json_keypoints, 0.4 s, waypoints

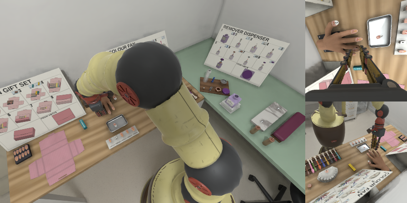R 561 279 884, 24 2 -97, -97 -8 -24, 25. Camera 44 168 1590, 54 -21 -81, -36 -93 0
{"arm": {"points": [531.6, 275.8, 1000.5, 582.4, 280.3, 889.6, 539.0, 276.8, 878.7]}}

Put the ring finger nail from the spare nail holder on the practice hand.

{"arm": {"points": [532.3, 276.6, 977.5, 579.1, 281.0, 865.6, 543.2, 277.8, 856.6]}}
